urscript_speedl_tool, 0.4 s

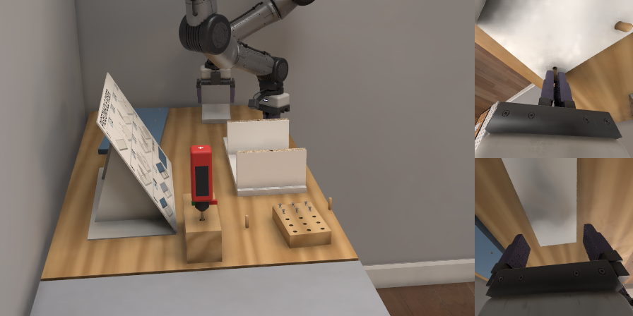R -77 628 2197, -1 100 0, 100 1 4, 94. L 93 650 1962, 0 100 0, -72 0 69, 6. Base. Camera 1477, 0 36 93, 100 1 0

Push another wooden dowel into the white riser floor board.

speedl(in_tool([0.000, 0.000, 0.000, 0.00, 0.00, 0.00]), a=5) # right
rq_move(1) # right
speedl(in_tool([0.001, 0.000, 0.016, 0.00, 0.00, 0.00]), a=5) # left
rq_move(255) # left
set_base([0.000, 0.000, 0.000])
